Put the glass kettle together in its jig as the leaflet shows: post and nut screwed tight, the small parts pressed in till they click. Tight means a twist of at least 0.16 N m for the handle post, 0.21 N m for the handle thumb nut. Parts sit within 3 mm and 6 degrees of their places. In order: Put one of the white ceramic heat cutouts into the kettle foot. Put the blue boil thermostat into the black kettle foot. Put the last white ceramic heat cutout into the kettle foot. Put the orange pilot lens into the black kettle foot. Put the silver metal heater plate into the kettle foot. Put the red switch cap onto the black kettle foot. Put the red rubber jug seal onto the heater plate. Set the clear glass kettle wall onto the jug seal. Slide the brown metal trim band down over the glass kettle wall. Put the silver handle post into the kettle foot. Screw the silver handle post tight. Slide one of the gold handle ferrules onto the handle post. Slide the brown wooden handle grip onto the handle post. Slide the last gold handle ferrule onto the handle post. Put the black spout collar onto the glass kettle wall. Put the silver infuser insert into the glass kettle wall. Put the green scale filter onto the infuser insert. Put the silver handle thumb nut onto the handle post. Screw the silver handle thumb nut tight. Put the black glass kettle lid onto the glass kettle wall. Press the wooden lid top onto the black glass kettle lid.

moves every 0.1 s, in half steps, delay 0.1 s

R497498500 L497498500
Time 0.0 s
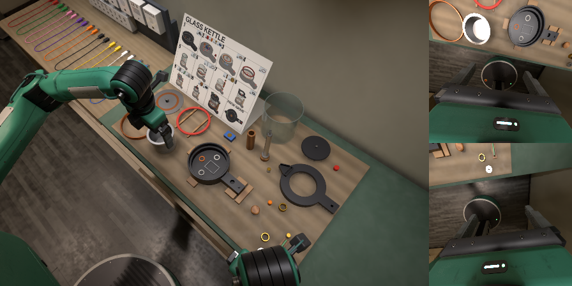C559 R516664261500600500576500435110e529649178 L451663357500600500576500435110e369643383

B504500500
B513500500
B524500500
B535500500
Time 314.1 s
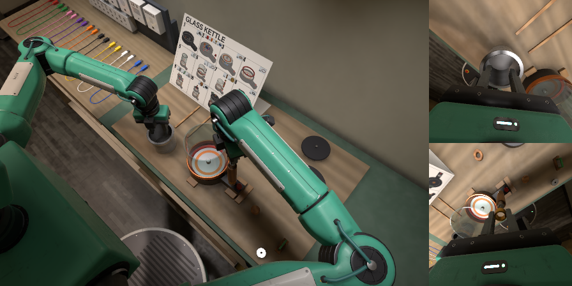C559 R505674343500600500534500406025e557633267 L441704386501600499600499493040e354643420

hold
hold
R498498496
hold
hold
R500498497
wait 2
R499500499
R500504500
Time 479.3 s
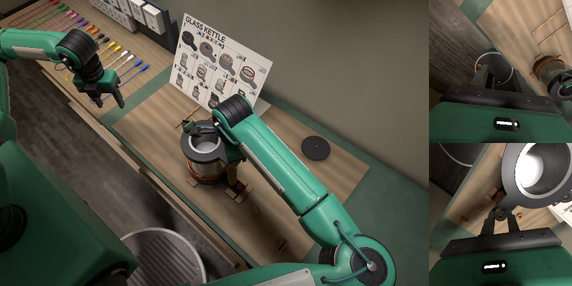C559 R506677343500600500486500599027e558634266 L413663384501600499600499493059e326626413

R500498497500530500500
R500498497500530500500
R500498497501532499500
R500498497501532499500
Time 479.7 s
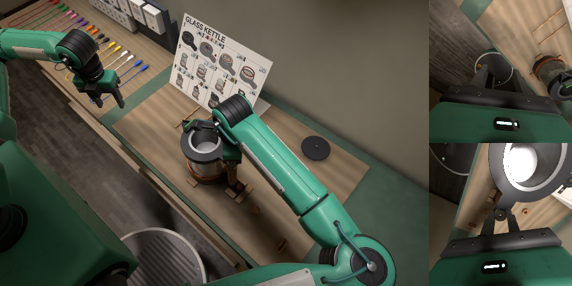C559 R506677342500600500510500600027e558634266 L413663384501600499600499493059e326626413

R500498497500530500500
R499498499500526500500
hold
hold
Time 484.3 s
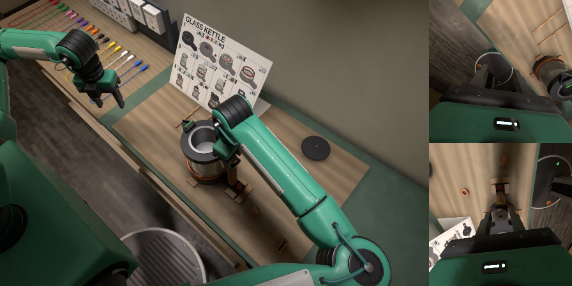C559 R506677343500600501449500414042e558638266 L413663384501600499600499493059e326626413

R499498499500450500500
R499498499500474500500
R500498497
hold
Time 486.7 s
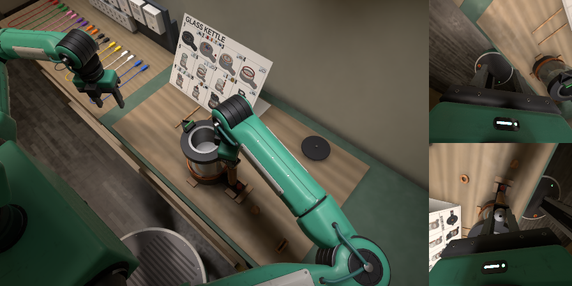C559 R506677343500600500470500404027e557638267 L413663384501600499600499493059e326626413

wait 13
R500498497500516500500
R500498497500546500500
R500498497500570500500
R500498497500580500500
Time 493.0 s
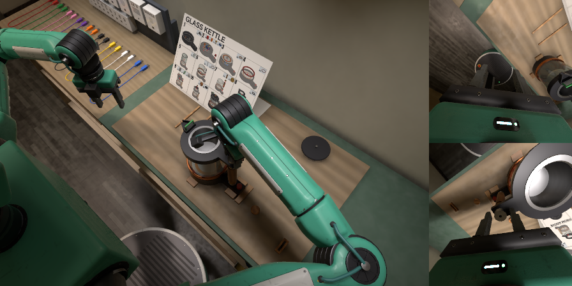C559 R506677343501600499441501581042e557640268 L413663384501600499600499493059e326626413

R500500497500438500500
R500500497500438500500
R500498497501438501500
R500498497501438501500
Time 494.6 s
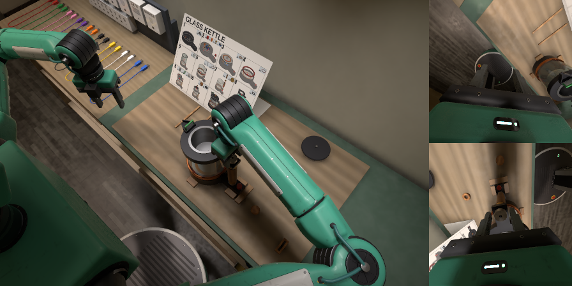C559 R506677343500600500439501421042e557641267 L413663384501600499600499493059e326626413

R498498496501438501500
R500498497500450500500
R500500500500474500500
R500500500500492500500
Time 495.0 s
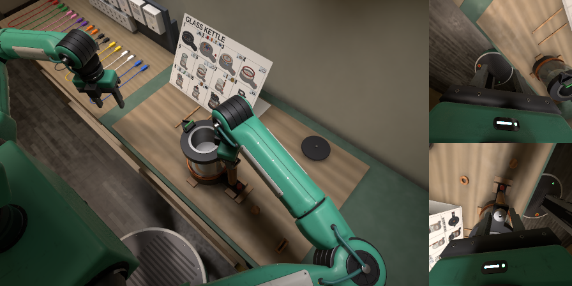C559 R506677343500600501470501405042e557641267 L413663384501600499600499493059e326626413

hold
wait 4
R500498497500500500496
hold
R500498497500500500496
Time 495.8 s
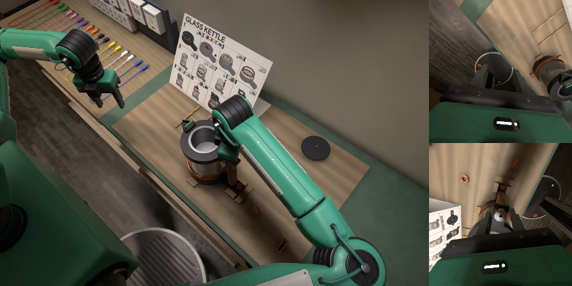C559 R506678343500600501470500404038e557641267 L413663384501600499600499493059e326626413

hold
R499498499500500500496
hold
R500498497500500500496
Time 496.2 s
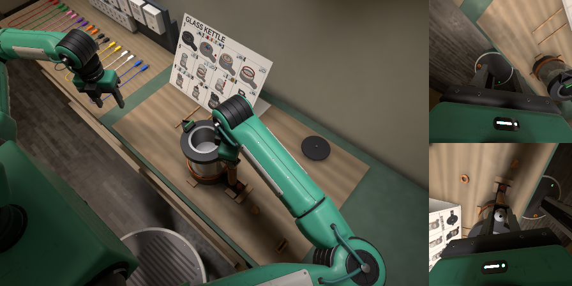C559 R506677343500600500470500404030e557641267 L413663384501600499600499493059e326626413

hold
R500498497501500499496
hold
hold
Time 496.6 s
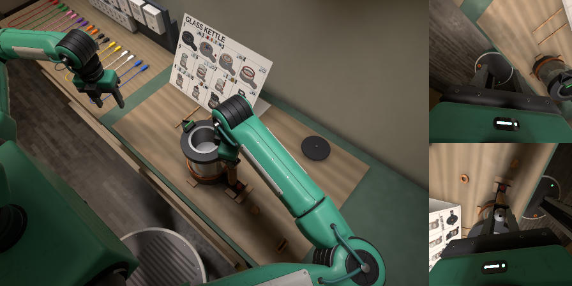C559 R506677343500600501471501404027e557641267 L413663384501600499600499493059e326626413

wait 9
R500498497500500500500
hold
hold
hold
hold
hold
hold
hold
hold
R500498497500516500500
R500498497500548500500
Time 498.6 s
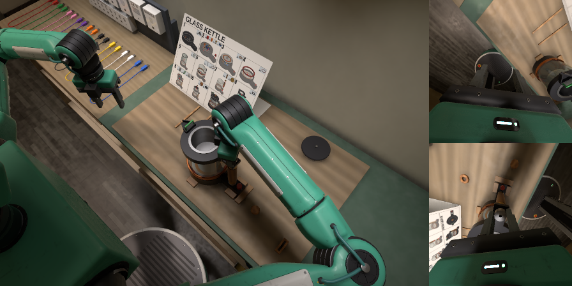C559 R506677343500600500466500406027e557641267 L413663384501600499600499493059e326626413

R499498499500570500500
R499498499500580500500
R500498497501580501500
R500498497501580501500
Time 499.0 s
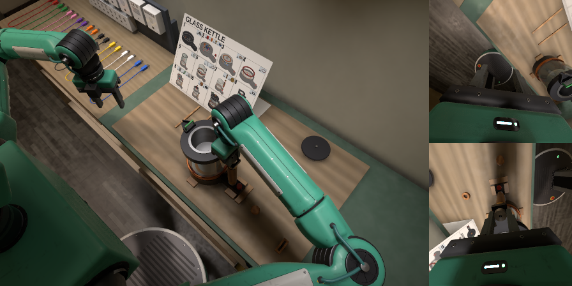C559 R506677343500600501422500438027e557641267 L413663384501600499600499493059e326626413

R501500499500582500500
R501500499500582500500
R500498497501580499500
R500498497501580499500
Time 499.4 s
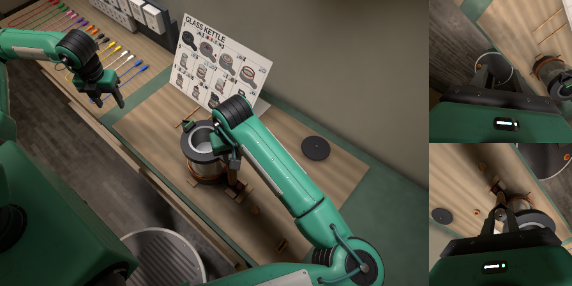C559 R506677343500600501400500492027e557642267 L413663384501600499600499493059e326626413

R501498499500582500500
R501498499500580500500
R500498497501580499500
R500498497501582499500
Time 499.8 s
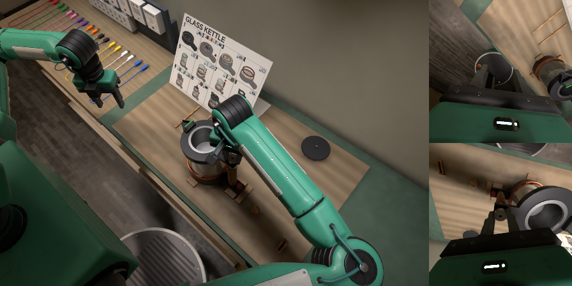C559 R506678343501600500413500550027e557642268 L413663384501600499600499493059e326626413

R500498497500582500500
R500498497500580500500
R500498497500580500500
R500498497500580500500
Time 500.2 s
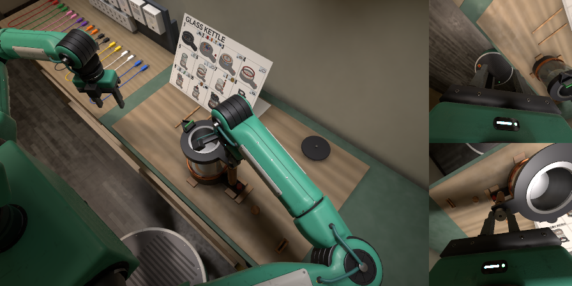C559 R506678343501600500457500590027e557643268 L413663384501600499600499493059e326626413

R500498497500580500500
R500498497500580500500
R500498497500580500500
R500498497501566499500
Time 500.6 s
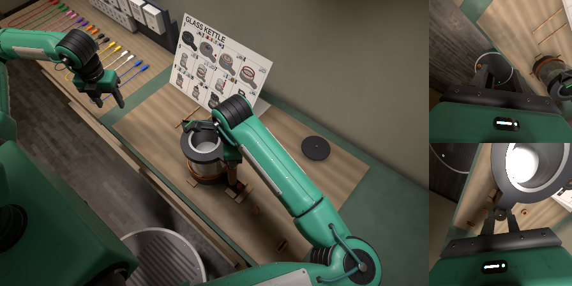C559 R506678342501600499515500599027e557643268 L413663384501600499600499493059e326626413

R500498497501534499500
R500498497500510500500
hold
hold
R500498497500500500515
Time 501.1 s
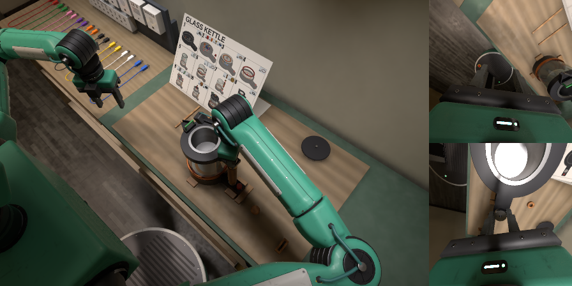C559 R506678342501600499530500595027e557644268 L413663384501600499600499493059e326626413

hold
hold
hold
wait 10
R500498497500488500500
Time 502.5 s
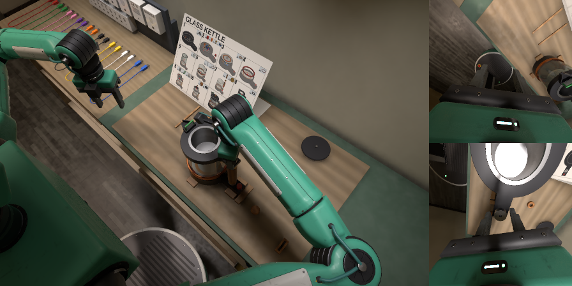C559 R506677342501600499530500595042e557644268 L413663384501600499600499493059e326626413

R500498497500464500500
R499500499500446500500
R499500499500438500500
R500498497500436500500
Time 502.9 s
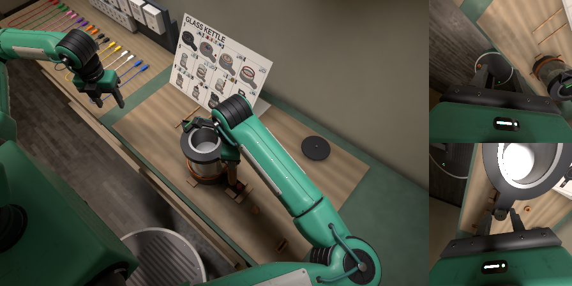C559 R506678342501600499502501600042e557644268 L413663384501600499600499493059e326626413

R500498497500436500500
R500498497500438500500
R500498497500438500500
R500498497500438500500
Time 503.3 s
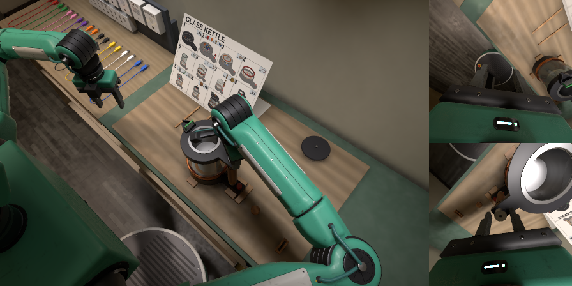C559 R507678343501600500456501590042e557643268 L413663384501600499600499493059e326626413

R500498497500438500500
R499498499500438500500
R499498499501438501500
R498500496501438501500
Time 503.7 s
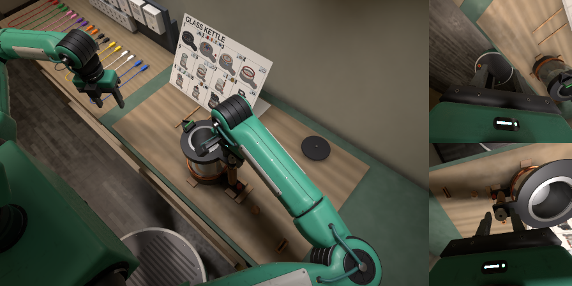C559 R506677343501600500420501560042e557643268 L413663384501600499600499493059e326626413

R498500496500438500500
R500498497500438500500
R499498499500438500500
R499498499500438500500
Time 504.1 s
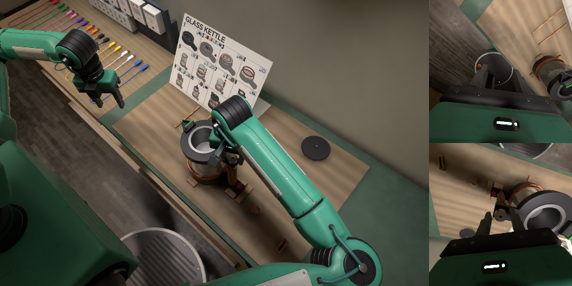C559 R506678343501600501402501518042e557643268 L413663384501600499600499493059e326626413

R499498499500438500500
R500498497500438500500
R500498497500436500500
R500498497500436500500
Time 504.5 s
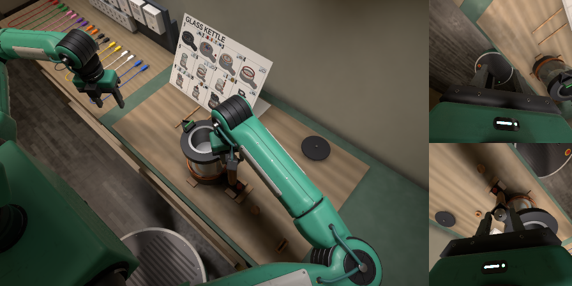C559 R506678343500600501404501473042e557643268 L413663384501600499600499493059e326626413

R499500499500438500500
R499500499500438500500
R499498499500438500500
R500498497500438500500
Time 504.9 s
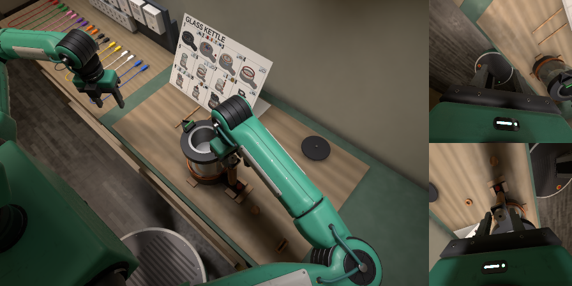C559 R506678343500600500427501432042e557643268 L413663384501600499600499493059e326626413

R500498497500438500500
R500498497500438500500
R500498497500448500500
R501498499500472500500
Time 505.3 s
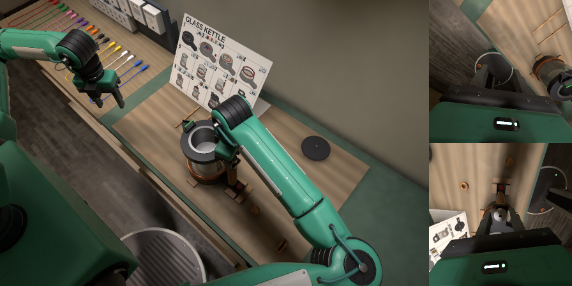C559 R506678343500600500464500407042e557643268 L413663384501600499600499493059e326626413

hold
hold
hold
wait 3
R498500496501500501496
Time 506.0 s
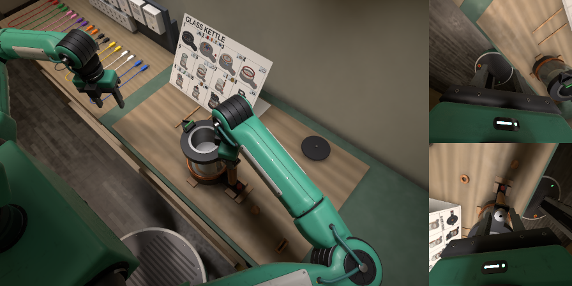C559 R506677343500600500471500404042e557643268 L413663384501600499600499493059e326626413

hold
R500498497500500500496
hold
R499498499500500500496
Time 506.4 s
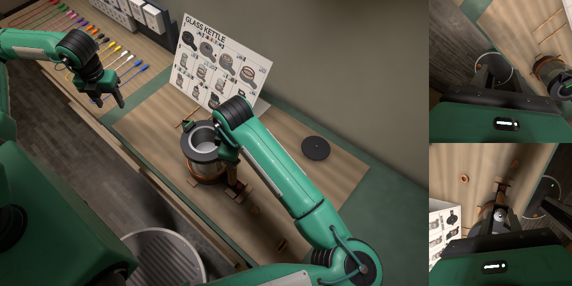C559 R506677343500600501471500404034e557643267 L413663384501600499600499493059e326626413

hold
R500498497500500500496
hold
R500500497500500500496
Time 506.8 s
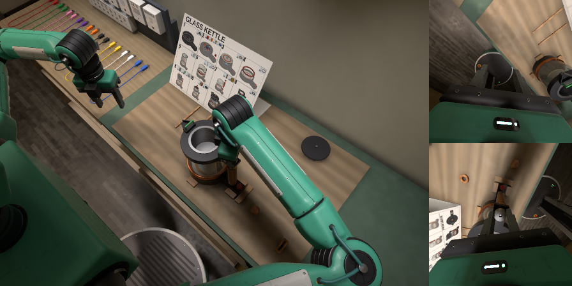C559 R506677343500600500471500404027e557643268 L413663384501600499600499493059e326626413

hold
hold
hold
hold
R500498497
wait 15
R500498497500516500500
R500498497500548500500
R500498497500572500500
R500498497500580500500
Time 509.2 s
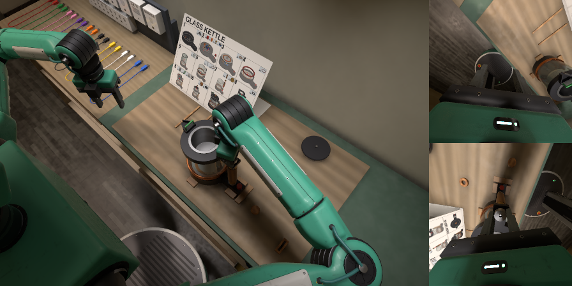C559 R506677343500600500450500413027e557643268 L413663384501600499600499493059e326626413

R500498497500580500500
R500498497501580499500
R500498497501580499500
R500498497500580500500
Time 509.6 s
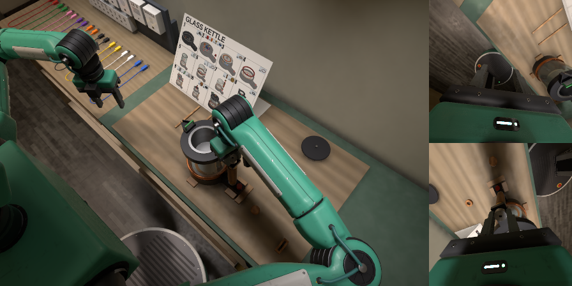C559 R506678343500600501410501457027e557644268 L413663384501600499600499493059e326626413

R500498497500580500500
R500498497501582499500
R500498497501582499500
R500498497500580500500
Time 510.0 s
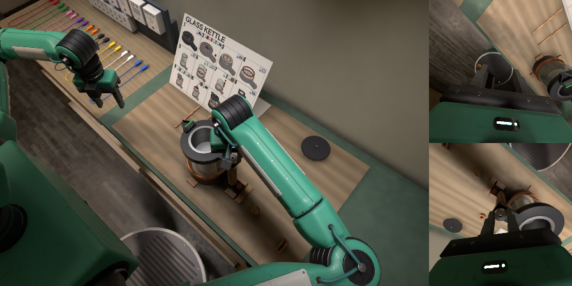C559 R506678343501600501401501515027e557645268 L413663384501600499600499493059e326626413

R500498497500580500500
R500498497500580500500
R500498497500582500500
R500498497500580500500
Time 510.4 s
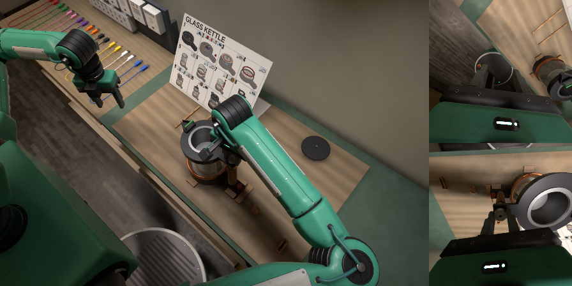C559 R506678343501600500426501568027e556645268 L413663384501600499600499493059e326626413

R500498497501580499500
R500498497501582499500
R500498497500582500500
R500498497500580500500
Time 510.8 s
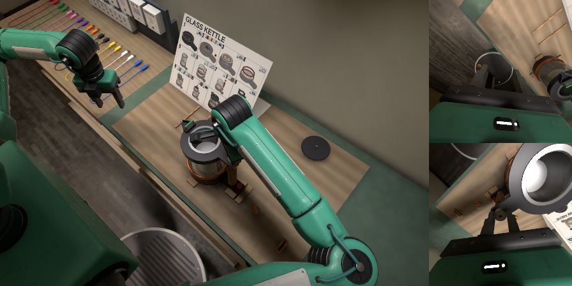C559 R506678343501600500478500597027e556646269 L413663384501600499600499493059e326626413

R500498497500582500500
R500498497500566500500
R500498497500534500500
hold
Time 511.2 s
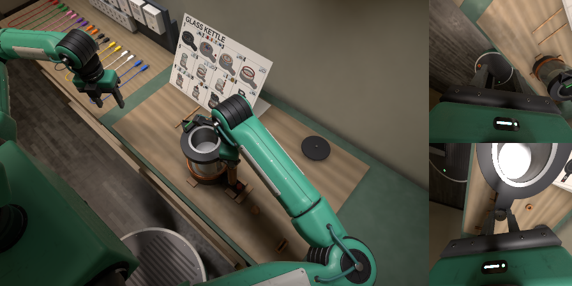C559 R506678342501600499528500596027e556647269 L413663384501600499600499493059e326626413

hold
R500498497500500500515
hold
hold
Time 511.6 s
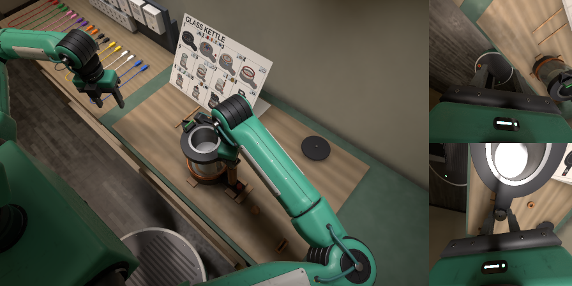C559 R506678342501600499530501595042e556647269 L413663384501600499600499493059e326626413

hold
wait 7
R500500497500488500500
R500498497500464500500
R499498499500446500500
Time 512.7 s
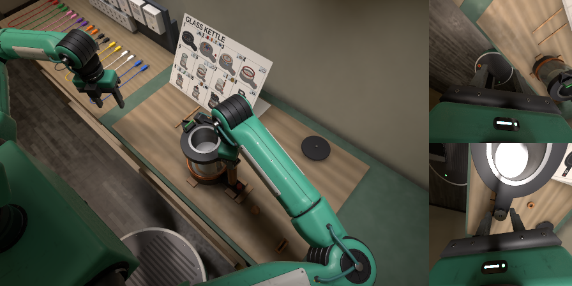C559 R506678342501600499523501597042e556646269 L413663384501600499600499493059e326626413

R499498499500438500500
R500500497500438500500
R500498497500436500500
R500498497500436500500
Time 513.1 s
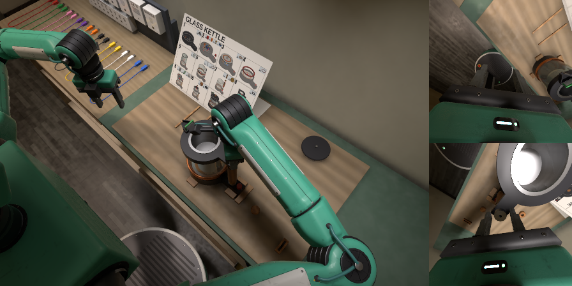C559 R506678342501600499478501598042e556646269 L413663384501600499600499493059e326626413

R500498497500438500500
R500498497500438500500
R500498497501438501500
R500498497501438501500
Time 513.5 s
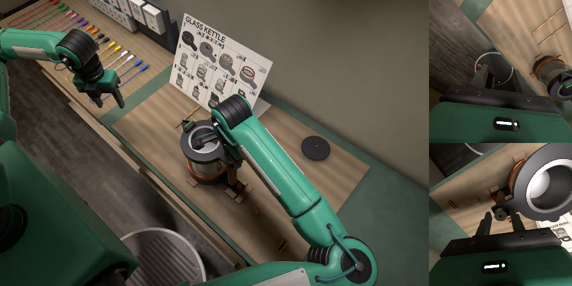C559 R506678343501600500437501577042e556646268 L413663384501600499600499493059e326626413

R500498497500438500500
R499498499500436500500
R499498499500436500500
R500498497500438500500
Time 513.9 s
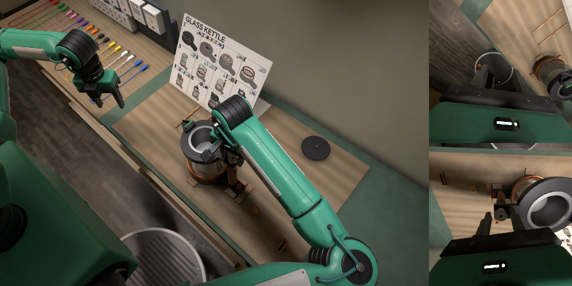C559 R506678343501600500409501541042e556646268 L413663384501600499600499493059e326626413

R500500497500438500500
R499500499500438500500
R499498499500438500500
R499498499500436500500
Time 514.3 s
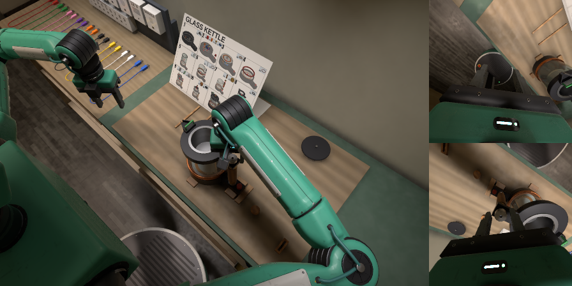C559 R506678343501600500400501496042e556645268 L413663384501600499600499493059e326626413

R500498497501438501500
R500498497501438501500
R500498497500438500500
R500498497500438500500
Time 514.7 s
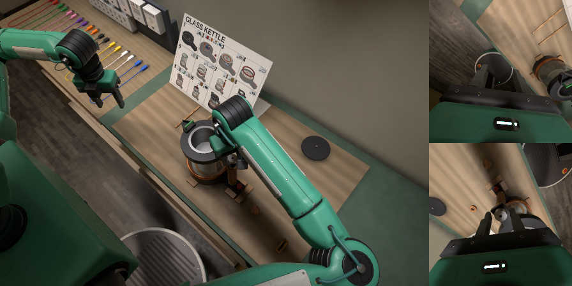C559 R506678343500600501413501451042e556645268 L413663384501600499600499493059e326626413

R499498499500438500500
R498498496500436500500
R498498496500438500500
R500500497500438500500
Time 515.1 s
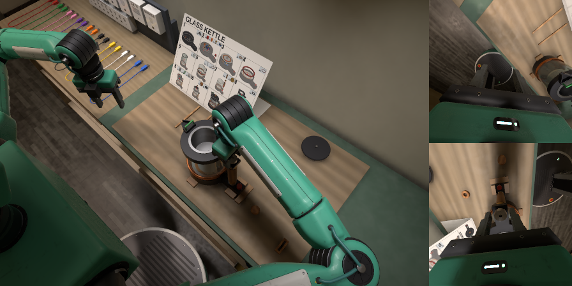C559 R506678343500600501444500417042e557645268 L413663384501600499600499493059e326626413

R499500499500448500500
R499498499500474500500
R500498497
hold
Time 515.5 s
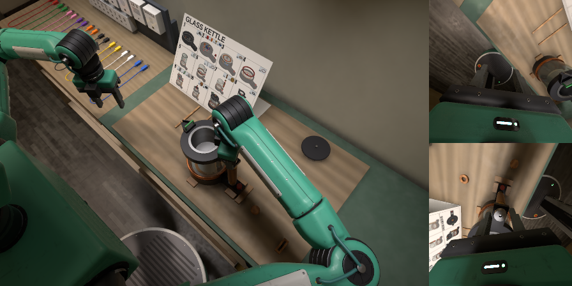C559 R506678343500600500471500404042e557645268 L413663384501600499600499493059e326626413

hold
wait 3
R499498499500500500496
hold
R500498497500500500496
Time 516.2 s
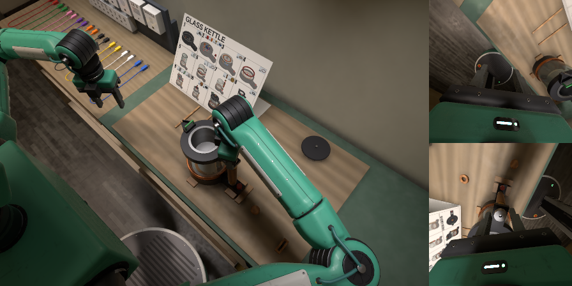C559 R506678343500600500470500404038e556645268 L413663384501600499600499493059e326626413

hold
R500498497500500500496
hold
R499498499501500499496
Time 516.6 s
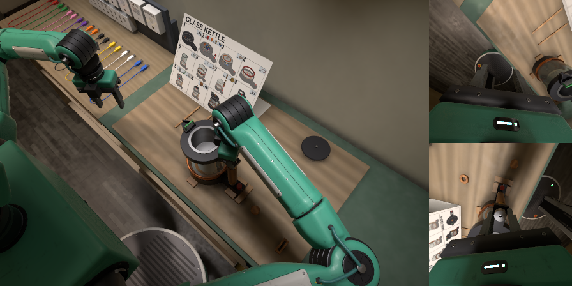C559 R506678343500600500470500405030e556645268 L413663384501600499600499493059e326626413

hold
R500500497500500500496
hold
hold
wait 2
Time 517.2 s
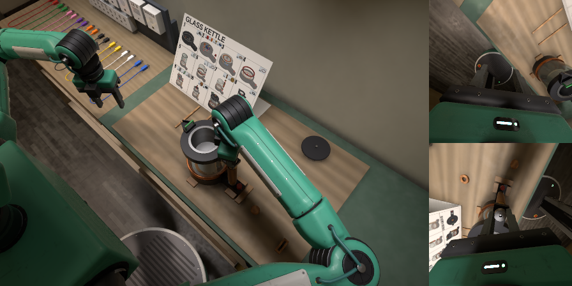C559 R506678343500600500470500405027e557645268 L413663384501600499600499493059e326626413

hold
hold
R500498497
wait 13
R500498497500516500500
R500498497501546501500
R500498497501570501500
R500498497500580500500
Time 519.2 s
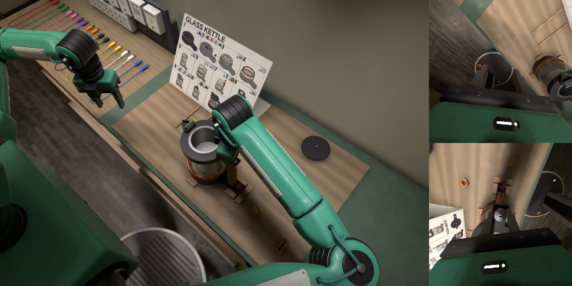C559 R506678343500600501450501413027e557645268 L413663384501600499600499493059e326626413

R500498497500582500500
R500498497500580500500
R500498497501580499500
R500498497501582499500
